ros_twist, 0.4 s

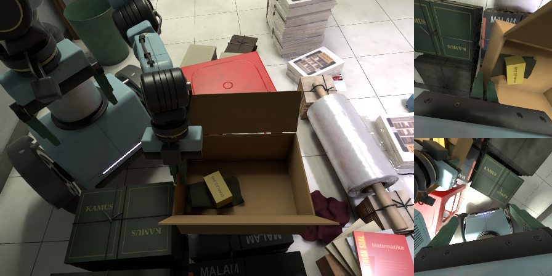R 381 -41 652, 0 0 -100, 0 -100 0, 110. L 520 26 485, 20 -26 -94, 74 68 -3, 4. Camera 767 -70 979, -46 35 -82, 72 69 -11

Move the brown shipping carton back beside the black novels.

right_twist: {linear: {x: 0.000, y: 0.000, z: 0.000}, angular: {x: 0.00, y: 0.00, z: 0.00}}
right_gripper: {position: 0.110}
left_twist: {linear: {x: -0.026, y: -0.012, z: -0.183}, angular: {x: 0.00, y: 0.01, z: 0.08}}
left_gripper: {position: 0.000}
